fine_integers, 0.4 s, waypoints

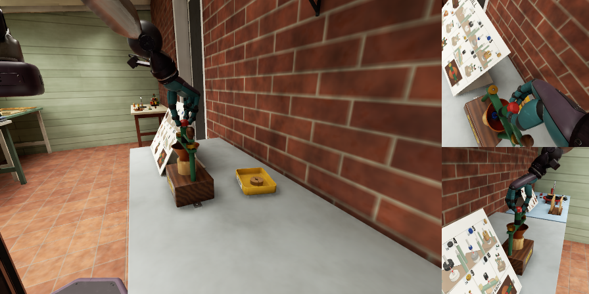R 442 -281 240, 0 0 -100, 99 17 0, 20, tips 17 29 124, 24 62 126, 5 65 125, -10 43 55, -22 42 51. Base. Camera 98 -793 348, 67 68 -31, 71 -71 -2
44151,-28081,23999,-20214,-24032,-42,1971,1702,2897,12417,2403,6201,12559,532,6535,12508,-1019,4270,5548,-2216,4158,5070,0,0,0

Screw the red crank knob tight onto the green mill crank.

44140,-28315,24147,-20359,-23956,5,1859,1698,2786,12421,2410,6303,12609,513,6638,12519,-1052,4214,5610,-2181,4156,5060,-9,-11,-1
